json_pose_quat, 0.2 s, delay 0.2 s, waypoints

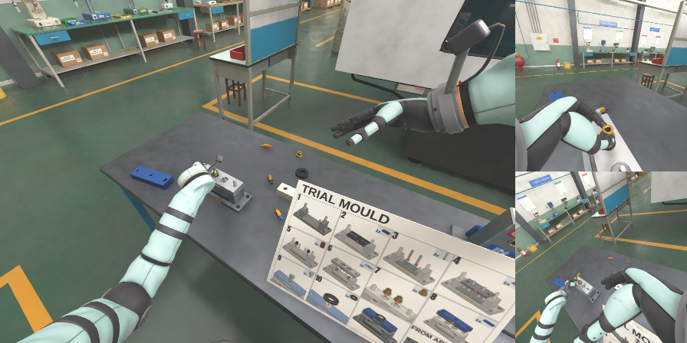R 428 -102 417, -18 86 -48, 92 -3 -40, 81, tips 13 -10 103, 18 89 104, 3 89 105. L 634 225 111, 63 -34 -70, -48 -88 0, 5, tips 14 -27 104, 14 -51 105, 5 -38 53. Base. Camera 124 8 612, 72 8 -69, 10 -99 -1
{"right": {"position": [0.428, -0.102, 0.417], "rotation": [0.459, -0.684, -0.523, -0.219], "gripper": 0.081, "thumb": [0.013, -0.010, 0.103], "index": [0.018, 0.089, 0.104], "middle": [0.003, 0.089, 0.105]}, "left": {"position": [0.634, 0.225, 0.111], "rotation": [0.096, 0.892, -0.228, 0.377], "gripper": 0.005, "thumb": [0.014, -0.027, 0.104], "index": [0.014, -0.051, 0.105], "middle": [0.005, -0.038, 0.053]}, "base": [0.000, 0.000, 0.000]}

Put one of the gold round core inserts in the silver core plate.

{"right": {"rotation": [0.459, -0.684, -0.523, -0.220]}, "left": {"position": [0.634, 0.225, 0.097], "gripper": 0.000, "thumb": [0.015, -0.041, 0.100], "index": [0.015, -0.038, 0.101], "middle": [0.005, -0.038, 0.052]}}
